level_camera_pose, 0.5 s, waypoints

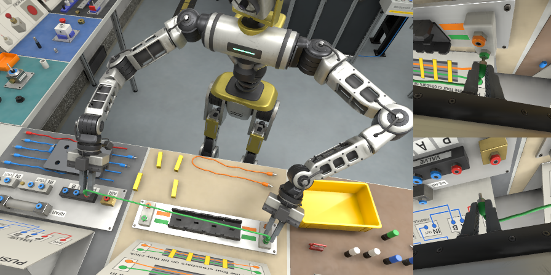R -363 755 332, -13 71 -70, 98 0 -18, 12. L 208 804 207, -36 71 -61, 86 0 -51, 12. Base. Camera 877, 2 81 58, 100 -2 0
R409689333487571430598500482012 L552701302464571439586500449012 B500500500

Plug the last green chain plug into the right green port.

R409689333487571431598500482000 L553706302466573440587500450000
